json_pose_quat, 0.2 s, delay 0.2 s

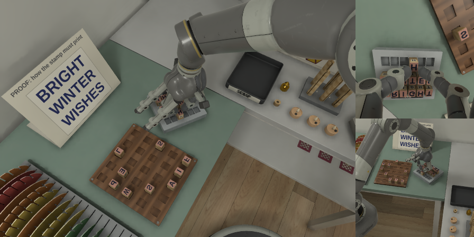R 654 15 70, 1 7 -100, 9 99 7, 11, tips 0 -18 176, 30 121 160, 0 17 178, -30 124 157. Camera 310 263 749, 40 -28 -87, -51 -86 5
{"arm": {"position": [0.654, 0.015, 0.070], "rotation": [0.003, 0.043, 0.998, 0.036], "gripper": 0.011, "thumb": [0.000, -0.018, 0.176], "index": [0.030, 0.121, 0.160], "middle": [0.000, 0.017, 0.178], "ring": [-0.030, 0.124, 0.157]}}

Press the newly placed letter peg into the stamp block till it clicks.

{"arm": {"gripper": 0.000, "thumb": [0.000, -0.012, 0.176], "index": [0.030, 0.125, 0.156], "middle": [0.000, 0.011, 0.178], "ring": [-0.030, 0.125, 0.157]}}
